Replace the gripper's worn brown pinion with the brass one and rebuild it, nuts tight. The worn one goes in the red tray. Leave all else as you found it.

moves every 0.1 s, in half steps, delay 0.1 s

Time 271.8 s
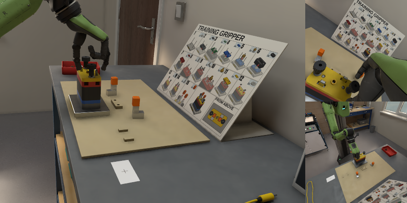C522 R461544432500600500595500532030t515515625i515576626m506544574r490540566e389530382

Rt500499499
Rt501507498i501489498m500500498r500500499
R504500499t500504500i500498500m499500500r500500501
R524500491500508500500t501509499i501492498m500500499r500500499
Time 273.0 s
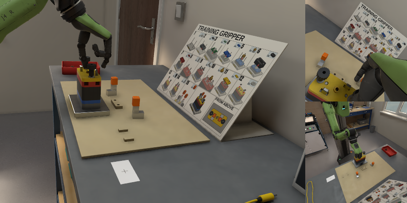C522 R460543437500600500592500538016t516525624i515570626m506543574r490540566e386531384

R501500462500512500500t499498500
R511500461500518500500t499496501
R511502459501518502500i499495499
R534502481498512501500t499498500i499493499
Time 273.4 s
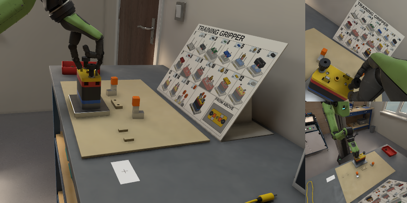C522 R459543430500600500595499530020t516525625i515575626m506543574r490540566e387531378

R557500510i500495499
R536498529500496500500i500499500
R498500536500488500500
R487498541502484499500i500501500
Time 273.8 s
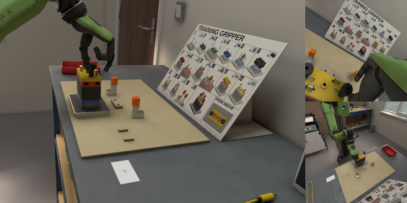C522 R466544431500600500596501529021t509521624i515569625m506543574r490540566e391528383

R490498543502484499500t508505500
R467498521502488499500t510509500
R443500492t508512499
R464502471500504500500t502504500
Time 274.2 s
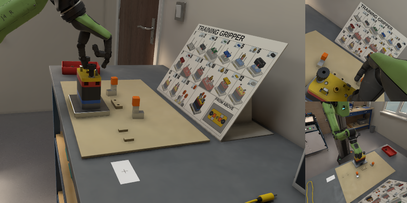C522 R460544437500600500592500538018t516523624i515570625m506543574r490540566e386531384

R502498464500512500500t498500500
R513500461500518500500t497498500
R510502457500518500500i499495499
R533500479498512501500i500493499
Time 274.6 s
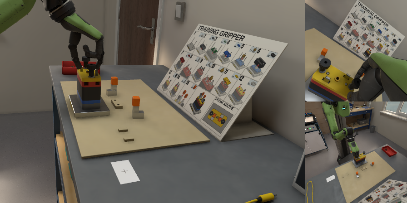C522 R459544430500600500595500530020t516525624i515575626m506543574r490540566e387531378

R557498510
R536498531500496500500i500499500
R498502536500488500500
R487500541500484500500i500501500
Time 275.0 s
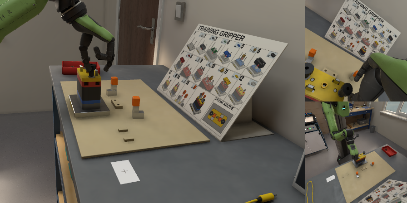C522 R466544431499600500596501529021t510520624i515569625m506543574r490540566e391528383

R489498541502484499500t508505500
R467498521501490498500t510509500
R444500494502494499500t507511499
R466500471500504500500t501504500
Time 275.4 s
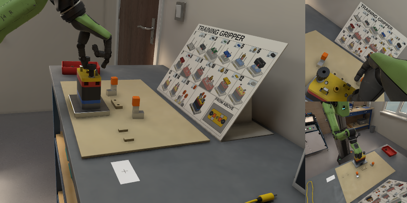C522 R460544437500600500592500538018t517524624i515570625m506543574r490540566e386531384

R503498461500514500500t498499500
R513500461500518500500t497498500
R511502459498516501500i499495500
R532500480498512501500
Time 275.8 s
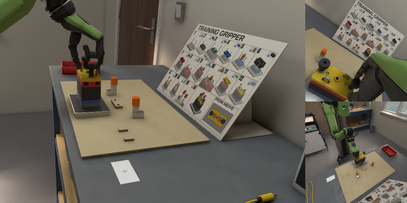C522 R459543430500600500595500530020t516524624i515575626m506543574r490540566e387531378

R557498510500506500500i500495499
R536498531500496500500i500499499
R498502536500488500500
R487500539500484500500i500501500
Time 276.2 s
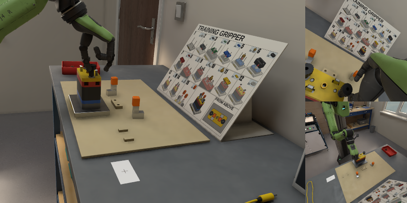C522 R466544431499600500596501529021t509520624i515569625m506543574r490540566e391528383

R489498541501484498500t508505500
R467498522501488498500t510509500
R444500494t508512499
R464500471500504500500t502505500
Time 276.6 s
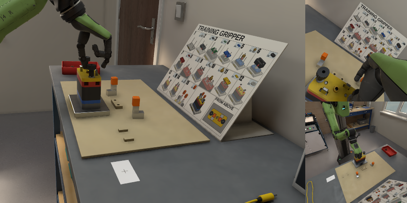C522 R460544437500600500592500538018t516524624i516569625m506543574r490540566e386531384

R501498462500514500500t498499500
R513500461501518502500
R511502459499518502500
R533502479498512501500t499499500i499494500
